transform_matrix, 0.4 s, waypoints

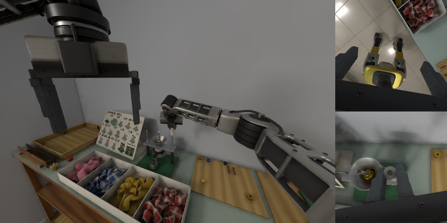R 675 -224 1116, 56 -26 -79, -42 -91 0, 18. L 341 31 1315, 0 0 -100, 0 -100 0, 110. Base. Camera 130 -27 1390, 91 -28 -30, -29 -96 0
right matrix: 0.713 -0.423 0.559 0.675 -0.332 -0.906 -0.262 -0.224 0.618 0.001 -0.786 1.116; gripper: 0.018
left matrix: 1.000 0.000 0.000 0.341 0.000 -1.000 0.000 0.031 0.000 0.000 -1.000 1.315; gripper: 0.110
base: 0.000 0.000 0.000

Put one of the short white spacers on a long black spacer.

right matrix: 0.710 -0.422 0.563 0.681 -0.331 -0.906 -0.263 -0.227 0.621 0.000 -0.784 1.105; gripper: 0.000
left matrix: 1.000 0.000 0.000 0.341 0.000 -1.000 0.000 0.032 0.000 0.000 -1.000 1.315
